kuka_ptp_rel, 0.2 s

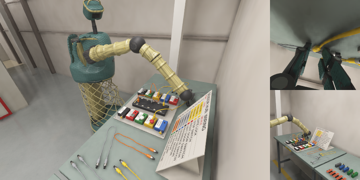R joints 110 20 -9 62 69 -68 52, 966 -380 891, 37 77 -53, -90 43 0, 29. Torso joints 635. Base. Camera 675 -1313 1510, -16 84 -52, 99 16 -5

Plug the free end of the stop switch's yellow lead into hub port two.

PTP_REL {A1 -0.10, A2 0.03, A3 0.02, A4 -0.14, A5 -0.01, A6 -0.05, A7 0.05}
GRIP(29.3)
